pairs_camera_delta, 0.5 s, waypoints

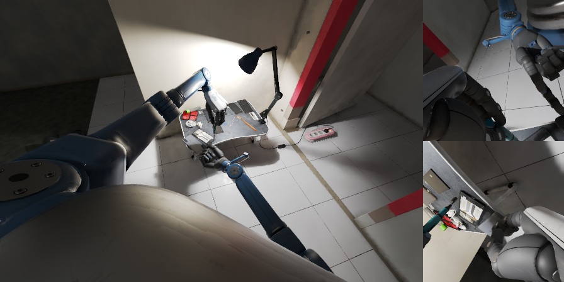R -44 8 977, -62 -77 16, -25 39 89, 0, tips 46 111 135, 41 156 173, 7 57 91, -14 54 83, -31 53 78. L 18 -113 1052, 0 71 71, -70 -50 50, 2, tips 21 -56 176, 34 -79 177, 9 -80 177, -14 -61 79, -32 -60 72. Camera 1115, 0 -65 -76

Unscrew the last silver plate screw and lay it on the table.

R: position x=-1 y=+0 z=+0 rotation rx=-0.4 ry=+0.0 rz=+0.0 thumb thumb_x=+0 thumb_y=+1 thumb_z=+0 index index_x=+0 index_y=+0 index_z=+0 middle middle_x=+0 middle_y=+0 middle_z=+0 ring ring_x=+0 ring_y=+0 ring_z=+0 little little_x=+0 little_y=+0 little_z=+0 | L: position x=-4 y=+2 z=+1 rotation rx=+0.3 ry=-18.3 rz=-22.4 grip=-2 thumb thumb_x=+3 thumb_y=-12 thumb_z=-4 index index_x=-2 index_y=+8 index_z=-3 middle middle_x=+0 middle_y=+5 middle_z=-2 ring ring_x=+0 ring_y=+0 ring_z=+0 little little_x=+1 little_y=+0 little_z=+0
